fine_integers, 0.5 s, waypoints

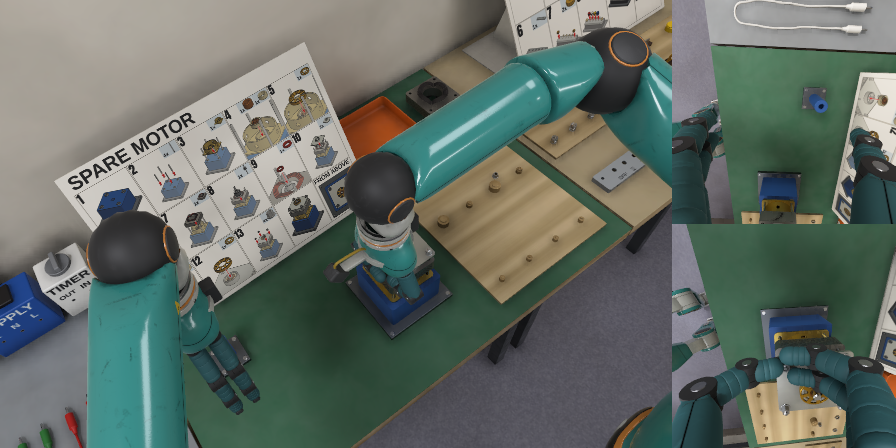R 503 -3 128, 6 -9 -99, 97 -24 8, 0, tips 0 -9 129, 12 4 129, -12 10 132. L 596 225 173, 0 0 -100, 97 -25 0, 126, tips 0 76 146, 12 -74 147, -12 -74 147. Base. Camera 277 262 778, 44 -36 -82, -75 -65 -11
50308,-282,12773,23929,18679,-181,0,0,-909,12907,1151,449,12853,-1151,1011,13171,59588,22505,17257,-24836,-19195,47,12610,0,7569,14585,1151,-7408,14660,-1152,-7394,14664,0,0,0

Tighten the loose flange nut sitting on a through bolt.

49711,-480,12776,11326,28450,-924,713,0,-1323,12930,1152,802,12854,-1152,1339,13154,59591,22495,17162,-24831,-19191,51,12577,0,7558,14590,1152,-7399,14667,-1152,-7385,14672,-45,109,-1
